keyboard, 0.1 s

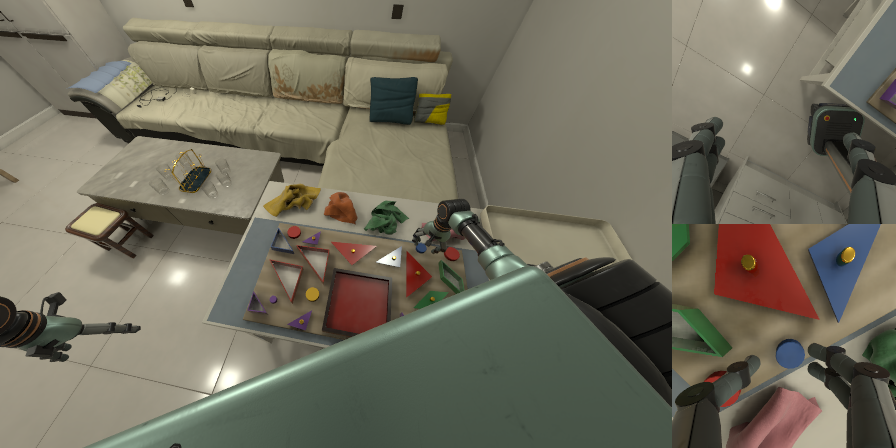R 358 786 425, -3 100 1, -78 -3 63, 52, tips 0 -35 145, 12 34 147, -12 34 147. L -573 605 69, 0 100 0, 94 0 34, 126, tips 0 75 145, 12 -74 147, -12 -74 147. Base. Head -20 56. Camera 1635, 0 83 56, 100 0 0

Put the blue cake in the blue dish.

R> w2 x1
